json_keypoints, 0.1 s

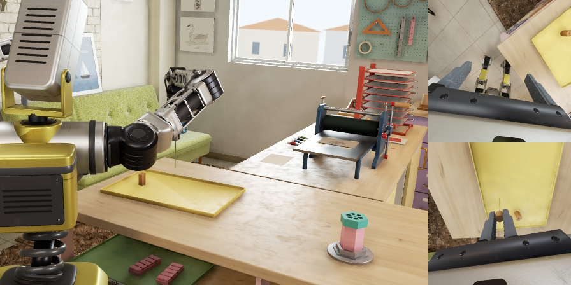R 531 -367 177, 0 1 -100, -87 49 0, 15. L 402 35 296, 0 0 -100, 0 -100 0, 110. Base. Camera -1055 -187 569, 95 -19 -25, -19 -98 4
{"right": {"points": [531.0, -367.6, 297.2, 546.1, -375.2, 177.2, 516.1, -358.3, 177.3]}, "left": {"points": [402.1, 35.3, 416.3, 402.3, -29.9, 296.4, 402.1, 100.1, 296.2]}, "base": [0.0, 0.0, 0.000]}

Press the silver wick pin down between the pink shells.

{"right": {"points": [521.1, -410.4, 299.3, 529.8, -415.7, 179.3, 512.5, -405.6, 179.2]}, "left": {"points": [402.0, 35.1, 416.2, 402.3, -29.9, 296.3, 402.1, 100.1, 296.2]}}
